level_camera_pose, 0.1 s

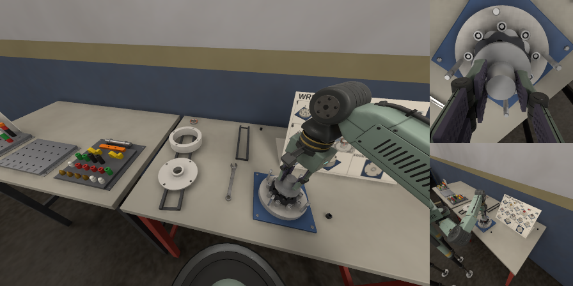R 227 370 248, 0 100 0, 46 0 -89, 31. Base. Head 12 42. Camera 487, 0 67 74, 100 0 0
R557593312500600500546500411031 B500500500 E500500

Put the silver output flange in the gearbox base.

R557593312500600500546500411020 E501500
